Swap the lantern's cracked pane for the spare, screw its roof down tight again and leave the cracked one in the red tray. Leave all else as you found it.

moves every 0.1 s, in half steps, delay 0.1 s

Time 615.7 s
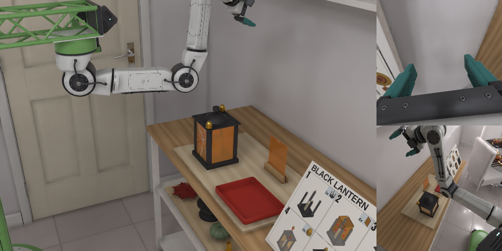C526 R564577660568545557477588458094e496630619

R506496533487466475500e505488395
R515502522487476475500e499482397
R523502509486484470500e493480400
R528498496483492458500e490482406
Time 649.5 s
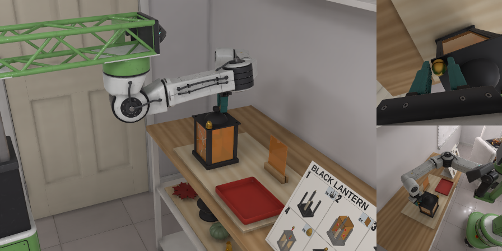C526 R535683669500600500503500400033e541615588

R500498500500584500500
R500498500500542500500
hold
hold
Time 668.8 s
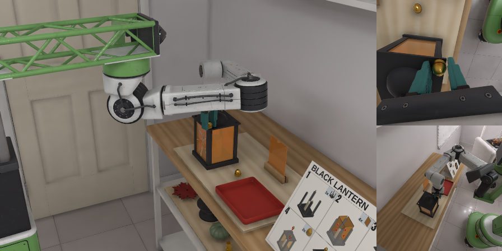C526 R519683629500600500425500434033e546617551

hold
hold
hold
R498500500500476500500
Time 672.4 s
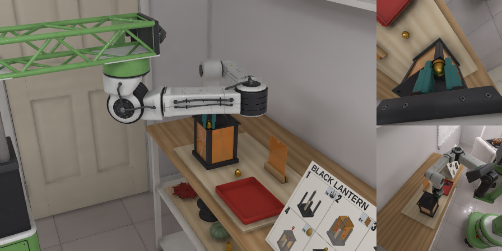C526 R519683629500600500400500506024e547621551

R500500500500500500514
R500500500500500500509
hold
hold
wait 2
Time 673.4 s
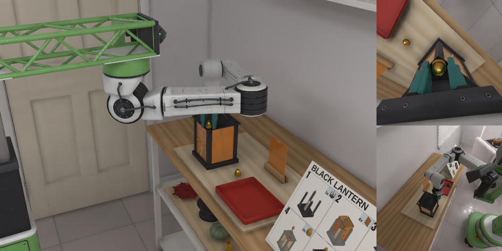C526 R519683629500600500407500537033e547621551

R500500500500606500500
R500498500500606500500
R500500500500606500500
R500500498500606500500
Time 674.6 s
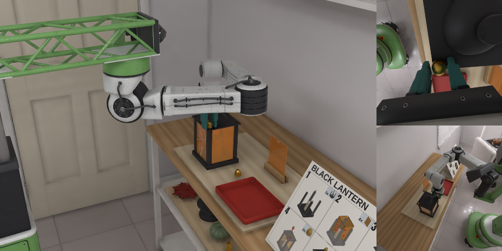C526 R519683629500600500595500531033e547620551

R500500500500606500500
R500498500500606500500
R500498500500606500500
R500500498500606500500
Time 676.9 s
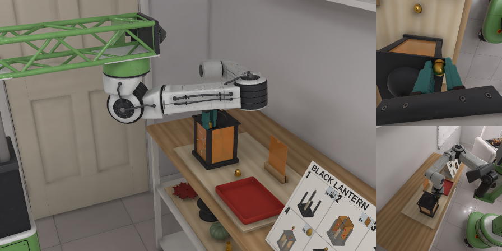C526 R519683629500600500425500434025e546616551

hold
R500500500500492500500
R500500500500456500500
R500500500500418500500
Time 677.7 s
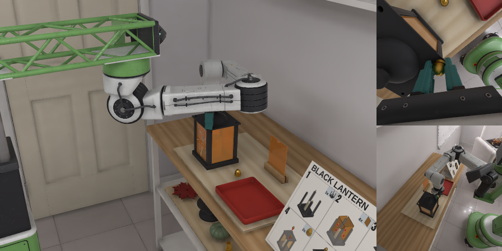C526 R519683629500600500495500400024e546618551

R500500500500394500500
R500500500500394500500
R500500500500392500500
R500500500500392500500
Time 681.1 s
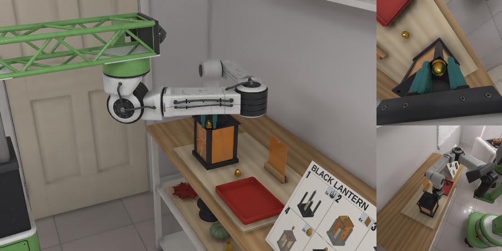C526 R519683629500600500400500509033e547621551

R500500500500582500500
R500500498500602500500
R500500498500606500500
R500498500500606500500
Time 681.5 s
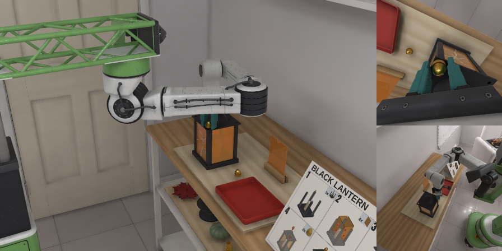C526 R519683628500600500422500562033e547621551

R500500500500606500500e500502500
R500500500500606500500
R500498500500606500500
R500498500500606500500
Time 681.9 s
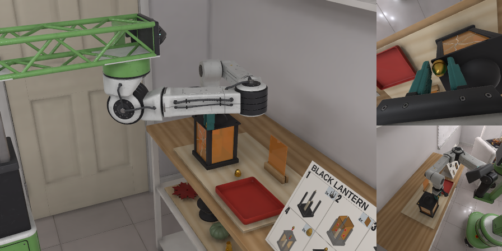C526 R519683629500600500498500600033e547620551

R500500500502606500500e500504498
R500500500502606500500
R500500500500606500500
R500500500500606500500
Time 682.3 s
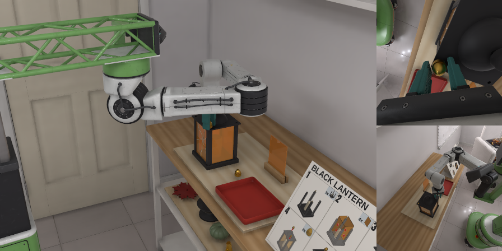C526 R519683629500600500562500579033e547620551

R498498500500606500500
R498498498500608500500
R500500500500608500500
R500500500500606500500
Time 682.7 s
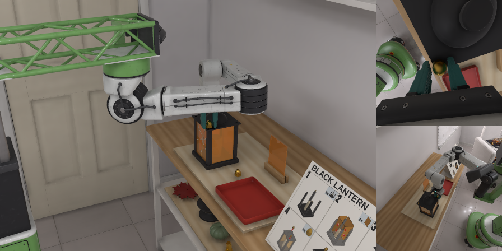C526 R519683629500600500600500501033e547619551

R500500500500606500500
R500498500500606500500e500500500
R500498500500606500500
R500500500500606500500
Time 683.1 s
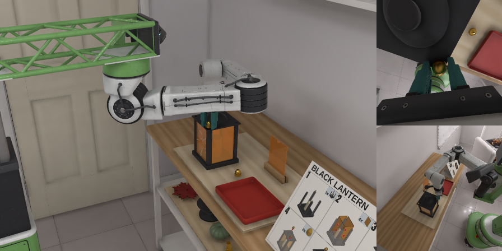C526 R519683629500600500578500438033e547618551

R500500500500606500500
R500500500500606500500
R500498500500600500500e500500500
R500498498500562500500
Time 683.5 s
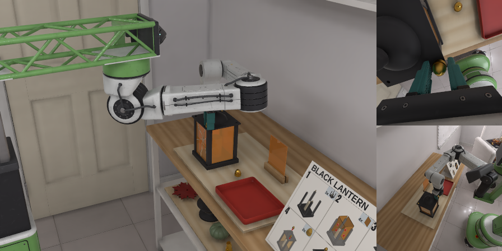C526 R519683629500600500512500401033e546617551

R500500500500522500500
R500500500500504500500
hold
hold
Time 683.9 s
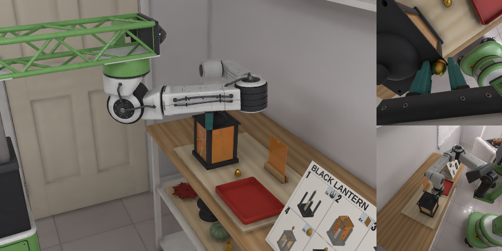C526 R519683629500600500493500400033e546618551

R498500500500500500467
hold
hold
R500498500
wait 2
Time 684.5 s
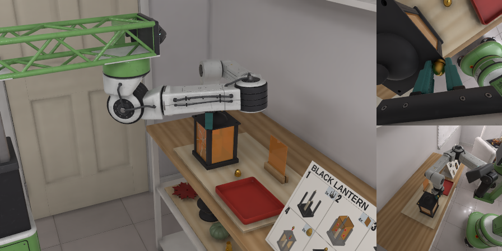C526 R519683629500600500493500400025e546618551

R500498500500492500500
R500498500500456500500
R500498500500416500500
R500498500500398500500
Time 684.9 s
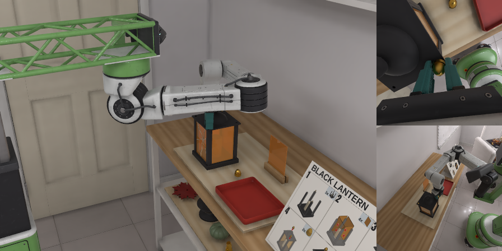C526 R519683629500600500515500401024e546618551

R500498500502394500500
R500498500502394500500
R500498500500394500500
R500498500500394500500
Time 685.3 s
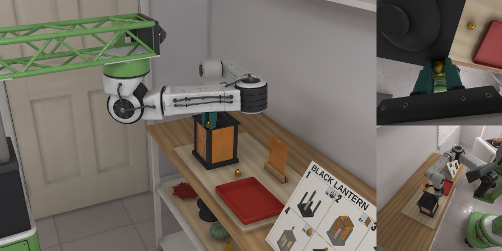C526 R519683628500600500586500448024e547618551

R500498500502394500500
R500498500502394500500
R500498500500394500500
R498498500500394500500
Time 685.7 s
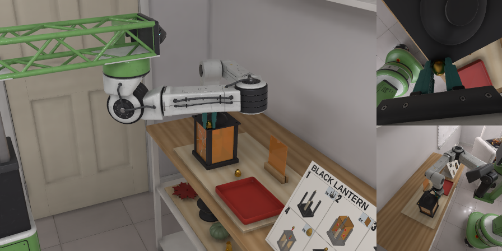C526 R519683628500600500597500524024e547619551

R498498500500394500500e500512502
R498498500500392500500
R498498500500392500500
R498498500500394500500
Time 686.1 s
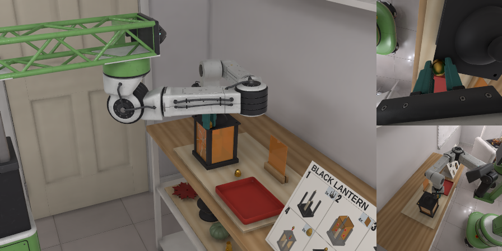C526 R520683628500600500560500580024e547620551

R498498500500394500500
R498498500500394500500
R498498500500394500500
R498498498500394500500
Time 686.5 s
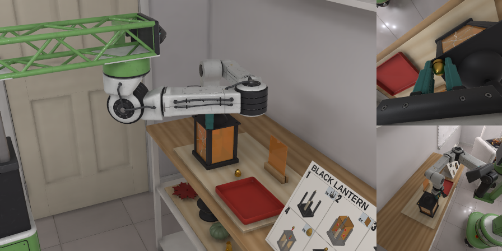C526 R520683629500600500476500597024e547621551

R498498498500392500500
R498498498500392500500
R498496498500394500500
R498494498500394500500e500508500
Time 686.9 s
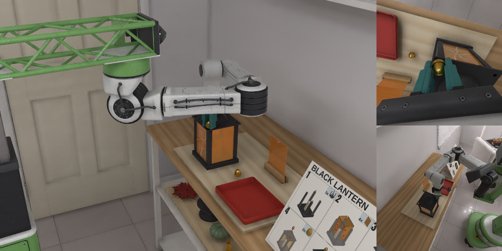C526 R519683629500600500414500552024e547621551

R498494498500402500500
R498498500500438500500
R500498500498476500500
hold
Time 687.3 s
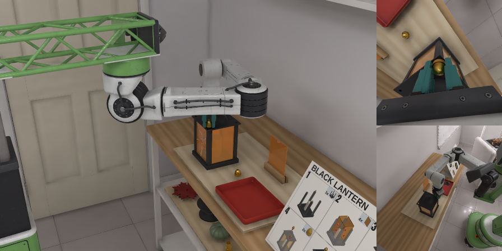C526 R519682629500600500400500507024e547622551

hold
R500480498
R501460496502504498500
R510450481505512495500
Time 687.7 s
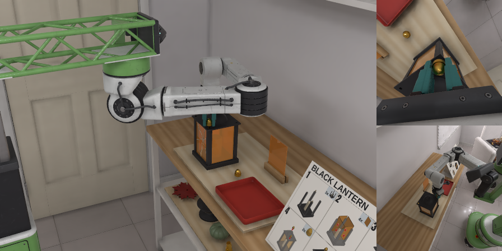C526 R519678628500600500400500508024e547619550

R521454463509522493500
R534474439513536488500
R543500424516550486500
R541534424518560486500
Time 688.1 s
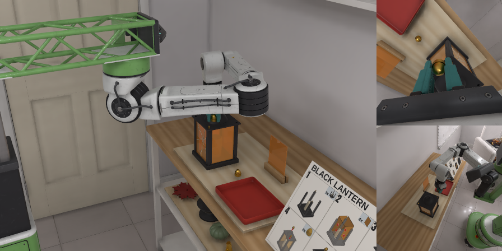C526 R525672619508599507404506528024e545615539

R532560437515564492500
R519582459506566503500
R507596479500566516500e497574490
R499604490495562523500e501580508
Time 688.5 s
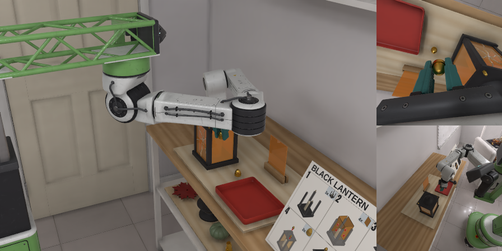C526 R531686607514599509428504569024e541622522

R493604495491554523500e500580516
R494602497490540517500
R496602499493526511500
R498596500497512504500
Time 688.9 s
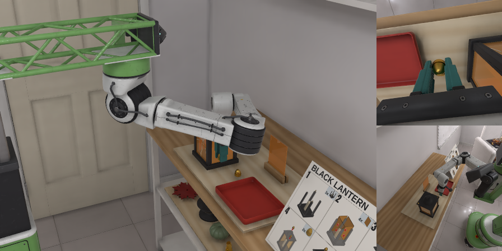C526 R530709606501600500457500590024e540638524

R500586500500504502500
R500566500e488544502
R500546498
R500530498
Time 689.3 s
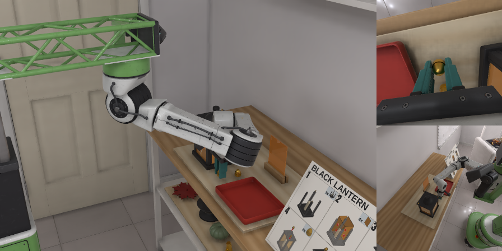C526 R530727606499600500460500592024e538651526

R500520500
R500510500
hold
hold
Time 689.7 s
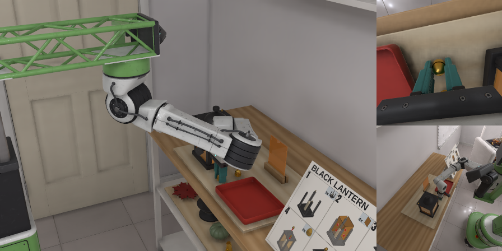C526 R530730606500600500460500592024e538652526

R500500500500500500522
hold
hold
hold
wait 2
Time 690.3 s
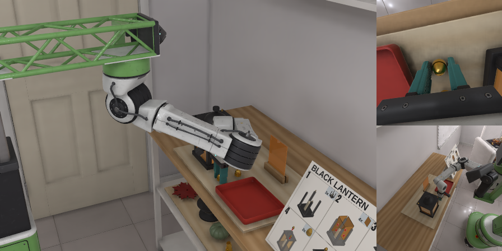C526 R530730606500600500460500592038e538652526

hold
hold
R498494500
R498476500
R500452500500502498500
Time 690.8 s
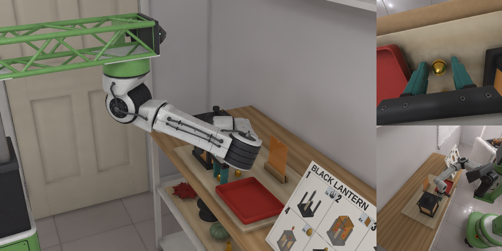C526 R530730606499600500460500592046e538652526

R502424500501508496500
R502402502505518493500e506456485
R504396503512538486500e501460476
R506400503520556479500e496468472
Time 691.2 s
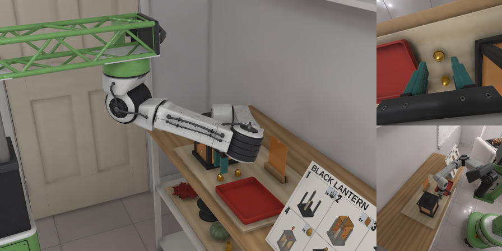C526 R530715606503600502466499594046e539644524

R506406503524568481500e494476472
R505410505526574487500e495484480
R504414503527578492500e496490486
R502416502526582501500e499490496
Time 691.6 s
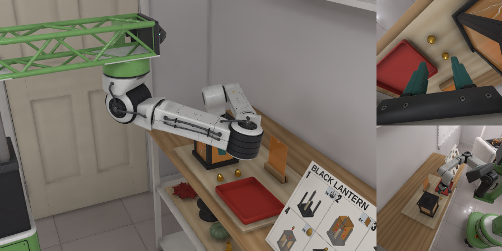C526 R531692607521597514518482597046e538638518

R502418502523584509500e505490505
R500420502522586513500e509482511
R499420504522586515500e511452511
R499422508522586515500e512438513
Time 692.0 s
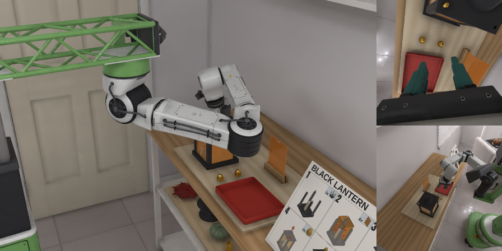C526 R532677607524596517566471569046e539636519

R496426517522586515500
R494430529524588515500
R490440546526586517500e514440545
R488450560527586519500
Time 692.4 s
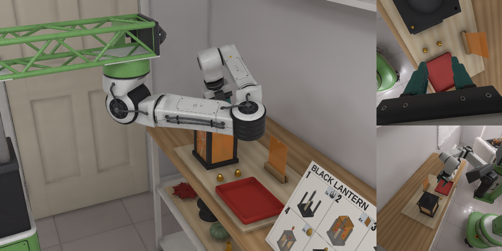C526 R531659612524595518597475502046e542621527

R485466572523586519500
R480482581521586520500e513452587
R479496589516586516500e509446600
R480506593514584512500
